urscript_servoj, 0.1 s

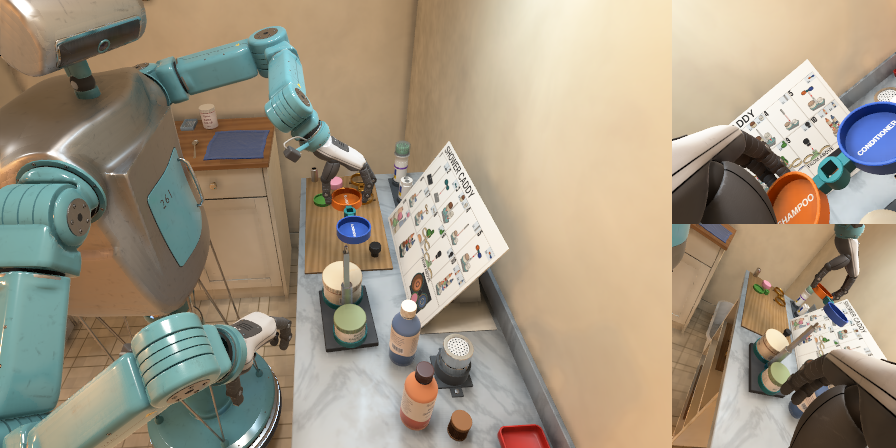R joints 1 57 29 119 96 -98 -37, 334 -380 252, 0 0 -100, 50 86 0, 85, tips 15 -3 124, 22 97 125, 4 97 125. L joints 106 12 -96 99 64 -83 94, 493 -21 291, 0 -6 -100, -100 -6 0, 59, tips 16 -8 124, 21 -81 125, 3 -82 125. Torso joints 395. Base. Camera 448 -691 787, 2 76 -65, 100 -5 -3
servoj([0.0172, 1.0008, 0.5119, 2.0730, 1.6669, -1.7041, -0.6488]) # right
rq_move(29) # right
set_thumb([0.015, -0.003, 0.124]) # right
set_index([0.022, 0.097, 0.125]) # right
set_middle([0.004, 0.097, 0.125]) # right
servoj([1.8461, 0.2057, -1.6738, 1.7222, 1.1164, -1.4446, 1.6476]) # left
rq_move(99) # left
set_thumb([0.016, -0.008, 0.124]) # left
set_index([0.021, -0.081, 0.125]) # left
set_middle([0.003, -0.082, 0.125]) # left
set_torso([0.395])
set_base([0.000, 0.000, 0.0000])

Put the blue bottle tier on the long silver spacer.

servoj([0.0179, 1.0004, 0.5106, 2.0726, 1.6667, -1.7031, -0.6492]) # right
rq_move(28) # right
set_index([0.021, 0.097, 0.125]) # right
servoj([1.8339, 0.0816, -1.6601, 1.6554, 1.1061, -1.4805, 1.7043]) # left
rq_move(138) # left
set_thumb([0.017, -0.039, 0.119]) # left
set_index([0.020, -0.062, 0.122]) # left
set_middle([0.004, -0.069, 0.123]) # left
set_base([0.000, 0.000, 0.0002])
